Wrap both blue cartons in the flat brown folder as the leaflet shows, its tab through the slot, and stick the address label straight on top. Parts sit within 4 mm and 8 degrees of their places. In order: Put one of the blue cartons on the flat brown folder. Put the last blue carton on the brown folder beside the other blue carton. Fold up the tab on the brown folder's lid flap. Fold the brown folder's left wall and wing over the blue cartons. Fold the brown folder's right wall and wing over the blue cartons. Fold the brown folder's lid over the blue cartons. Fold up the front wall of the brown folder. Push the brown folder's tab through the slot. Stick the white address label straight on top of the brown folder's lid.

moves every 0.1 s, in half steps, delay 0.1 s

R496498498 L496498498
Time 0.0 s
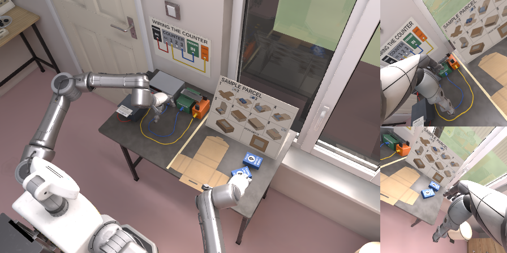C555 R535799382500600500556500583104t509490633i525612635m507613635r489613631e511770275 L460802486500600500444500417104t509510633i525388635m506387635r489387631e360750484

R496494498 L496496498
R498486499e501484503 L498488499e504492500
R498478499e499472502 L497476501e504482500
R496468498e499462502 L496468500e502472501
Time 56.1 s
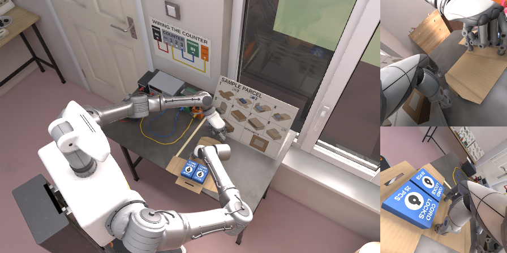C555 R503859452508598516413499548047t512508633i516595634m507548580r490543571e531784351 L524857485508599491433512573024t515477622i517422624m506453580r489456571e430781480

L501516516511482510500
Rt501503501 L503516512509484509500
L501518507506490505500
Rt501504501i501497500 L498516499505498503500
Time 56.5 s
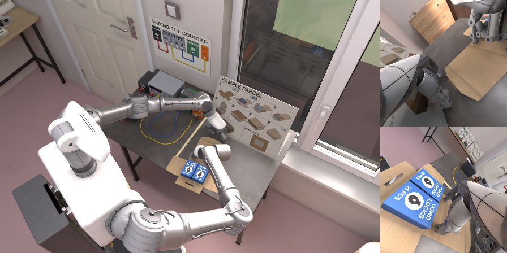C555 R503859452507598517413499548047t512508633i516595635m507548580r490543571e531784351 L524861489502600498424503565024t515477622i517422624m506453580r489456571e430781480

L494510490504500502500
L493502488
Ri501496500 L495498491499500497500
L498498495495500493500
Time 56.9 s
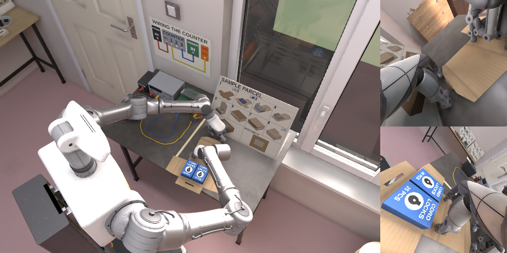C555 R503859452508598516413499548047t512508633i516595635m507548580r490543571e531784351 L523862487502600499424502565024t515477622i517422624m506453580r489456571e428783480

L496498498486500487500
L495494497479500479500
L496492498480500477500
L496492498482500478500
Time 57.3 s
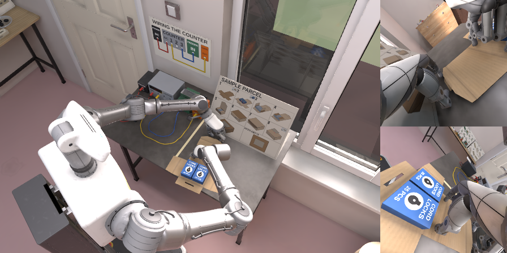C555 R503859452508598516413499548047t512508633i516594634m507548580r490543571e531784351 L524861486516598487426520564024t515477622i517421624m506453580r489456571e425785479

Ri501495500 L497494496484500479500i500500499
L497494496484500481500
L497498496490502489500
L499498497
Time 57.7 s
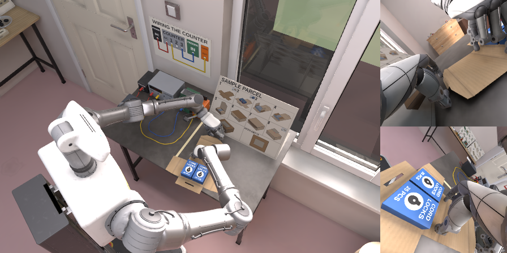C555 R503859452508598516413499548047t512508633i516594634m507548580r490543571e531784351 L524859486528593476430537561024t515477622i517421623m506453580r489456571e424788478

Ri501496501
hold
hold
L497500496499484502500e467510509
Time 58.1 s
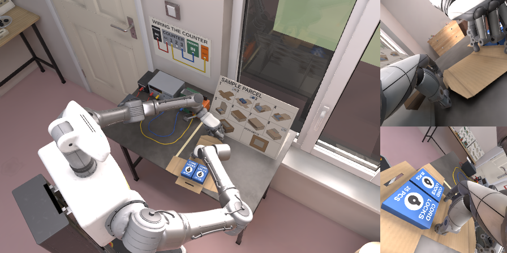C555 R503859452508598516413499548047t512508633i516594635m507548580r490543571e531784351 L524859485528593476430537561024t515477622i517421623m506453580r489456571e424787478

Ri501496500 L494502495500468500500i500501501
Rt501503500 L492500494500464500500
L494498490500466500500
L499500493500466500500
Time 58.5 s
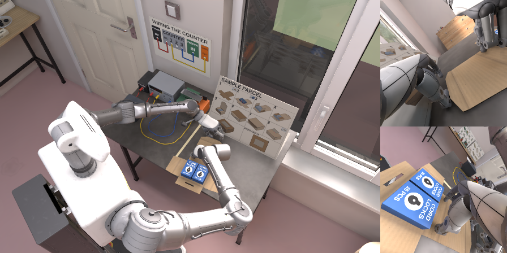C555 R503859452508598516412499548047t512507633i516593635m507548580r490543571e532784351 L523859485532593483417536542024t515477622i517422624m506453580r489456571e410792480

L501500494499468497500
L500496491495480487500
Rt500504501 L498494490492492479500
Rt501505501 L499498488494506484500
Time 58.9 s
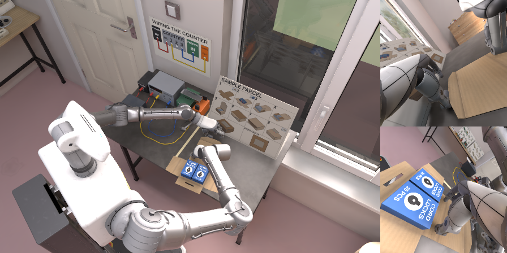C555 R503859452507598516412498548047t512507633i517593634m507548580r490543571e532784351 L523858486542590486415544529025t515479622i517422624m506453580r489456571e403796478

L500502487497516492500
Ri500497501 L500502487498518499500t500498500
Rt501506501 L500502487497520501500t500497500
L500502487499522502500
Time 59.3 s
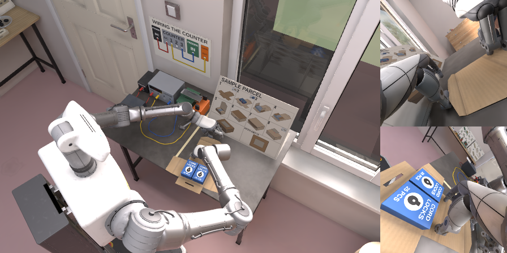C555 R503859452507598516412498548047t512507633i516593635m507548580r490543571e532784351 L523858484542588479421547540026t515479622i517422624m506453580r489456571e408795477

Ri500497500 L500502487501522503500t501496500
L502502487500520504500
Rt501505500 L502502487502520505500t501495500
L501502489500512504500
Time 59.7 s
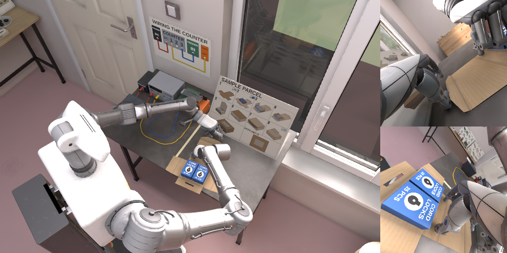C555 R503859452508598516412499548047t512508634i516593635m507548580r490543571e532784351 L523858483537590474428545553026t515479622i517422624m506453580r489456571e416792478

Ri500497500
L500502491t501494500
hold
Lt501493500
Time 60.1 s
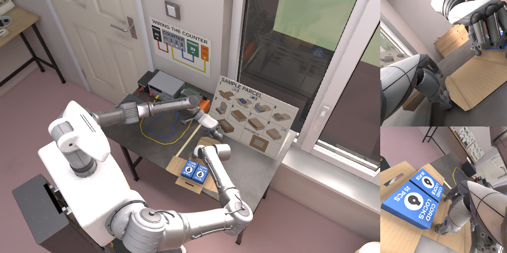C555 R503859452508598516412499548047t512507633i516593635m507548580r490543571e532784351 L523858483535590474429544555026t515479623i517422624m506453580r489456571e417791478

hold
Lt501493499
L500496491500500500500
L500490491t501493499e499494506
L501484489501500503500t501493499
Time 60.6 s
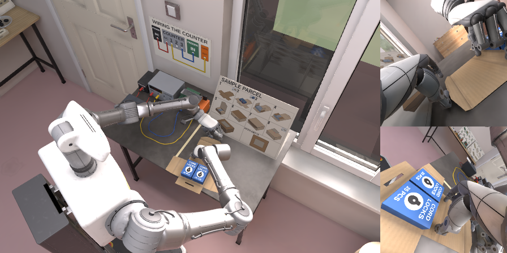C555 R503859452508598516412499548047t512508633i516594635m507548580r490543571e532784351 L522857483535590474429544555025t515478622i517422624m506453580r489456571e416790479

L501478489502500505500t501493499
L500474487
L498472486503498504500
L496472485
